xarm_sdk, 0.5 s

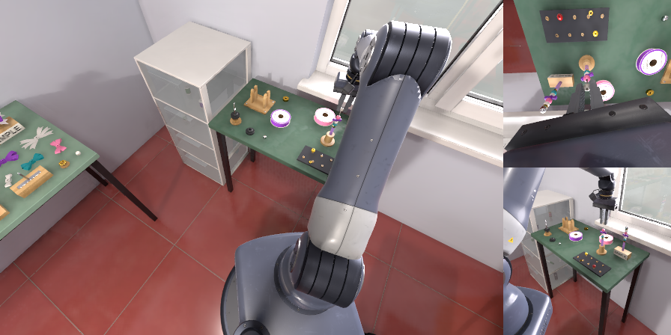R 576 -246 191, 0 0 -100, 40 92 0, 13. Base. Camera 10 145 755, 53 -6 -85, -11 -99 0
arm.set_servo_cartesian([576.3, -246.0, 191.2, 179.8, 0.1, 156.5])
arm.set_gripper_position(99)
base.move(0.0, 0.0, 0.0)

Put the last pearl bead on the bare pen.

arm.set_servo_cartesian([576.0, -246.1, 179.0, 179.8, 0.2, 156.5])
arm.set_gripper_position(59)
base.move(-0.1, 0.0, 0.0)
